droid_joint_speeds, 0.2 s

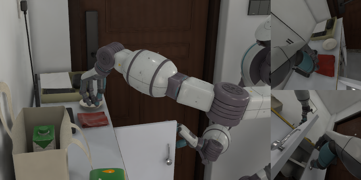R joints 40 33 -54 124 -88 -77 84, 615 -126 799, 92 -32 -24, 24 -7 97, 52, tips 21 22 153, 30 94 155, 6 94 155. L joints 133 23 -83 66 97 -65 -6, 936 -8 1061, 0 0 -100, -65 76 0, 4, tips 22 -46 153, 30 -71 154, 6 -71 154. Torso joints 312. Camera 1044 1404 1679, -18 -91 -37, -98 19 1

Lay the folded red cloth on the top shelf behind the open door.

[0.31, 0.44, 0.13, 0.08, 0.54, 0.61, 0.36, 0.44, 0.000, -0.016, 0.000, 0.000, 0.016, 0.000, 0.000, 0.019, 0.000, -0.14, -0.22, 0.17, -0.41, 0.32, -0.15, -0.94, 1.00, -0.005, -0.012, 0.000, -0.004, 0.017, 0.000, 0.000, 0.017, 0.000, -0.005]
